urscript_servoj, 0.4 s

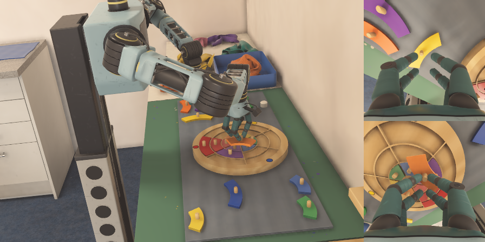R joints 69 33 -94 106 -108 77 34, 389 -66 107, -4 6 -100, -75 -66 -1, 9, tips 19 -11 131, 19 13 131, -19 11 130, -19 -10 130. L joints 45 82 -85 138 -125 68 11, 276 270 92, 1 0 -100, 63 -78 1, 23, tips 19 20 131, 19 -20 131, -19 -19 131, -19 20 131. Torso joints 792. Base. Camera 218 -1324 812, -1 89 -45, 99 -4 -10
servoj([1.2006, 0.5812, -1.6432, 1.8564, -1.8909, 1.3476, 0.5850]) # right
rq_move(236) # right
set_thumb([0.019, -0.011, 0.131]) # right
set_index([0.019, 0.013, 0.131]) # right
set_middle([-0.019, 0.011, 0.130]) # right
set_ring([-0.019, -0.010, 0.130]) # right
servoj([0.7840, 1.4386, -1.4752, 2.4024, -2.1857, 1.1954, 0.1833]) # left
rq_move(202) # left
set_thumb([0.019, 0.020, 0.131]) # left
set_index([0.019, -0.020, 0.131]) # left
set_middle([-0.019, -0.019, 0.131]) # left
set_ring([-0.019, 0.020, 0.131]) # left
set_torso([0.792])
set_base([0.000, 0.000, 0.0000])

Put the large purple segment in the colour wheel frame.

servoj([1.2048, 0.2269, -1.7102, 1.7041, -1.8921, 1.3051, 0.1984]) # right
rq_move(255) # right
set_thumb([0.019, -0.008, 0.130]) # right
set_index([0.019, 0.008, 0.129]) # right
set_middle([-0.019, 0.008, 0.130]) # right
set_ring([-0.019, -0.008, 0.130]) # right
servoj([0.7501, 1.6453, -1.4700, 2.2096, -2.0084, 0.9734, 0.1265]) # left
set_middle([-0.019, -0.020, 0.131]) # left
